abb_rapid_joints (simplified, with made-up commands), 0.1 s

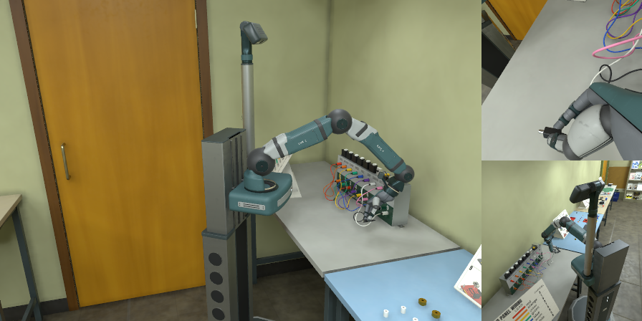R joints -24 57 78 79 -81, 467 151 95, -24 -76 -61, -54 62 -57, 0, tips 16 35 123, 16 56 124, 7 45 62. Torso joints 716. Base. Camera 574 -1373 812, -38 87 -30, 92 39 -3
MoveAbsJ [-24.4,57.1,78.1,79.3,-81.2], v10, fine, tool0;
g_MoveTo 0.0;
Set_thumb [15.6,35.4,122.8];
Set_index [16.3,55.8,123.8];
Set_middle [6.8,44.7,62.3];
Set_torso [715.7];
Set_base [0.0,0.0,0.0];

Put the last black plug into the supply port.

MoveAbsJ [-24.1,52.8,82.2,74.5,-66.3], v200, fine, tool0;
Set_thumb [20.7,68.2,105.9];
Set_index [23.2,24.8,104.9];
Set_middle [6.8,44.8,62.8];
Set_base [-0.1,0.0,0.0];
